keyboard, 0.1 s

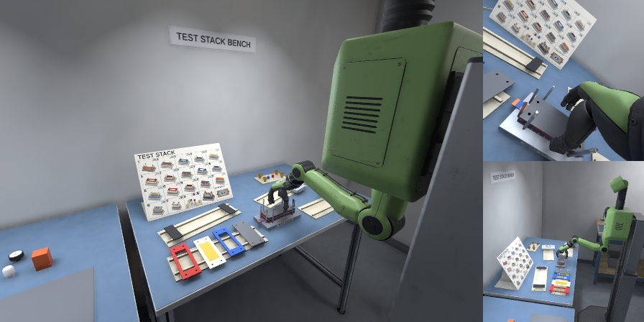R 162 489 837, 0 100 1, -54 -1 84, 69, tips 15 5 124, 24 88 126, 7 89 126, -10 40 65. Base. Camera 559, 0 32 95, 100 -1 0

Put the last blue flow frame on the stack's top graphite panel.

> r15
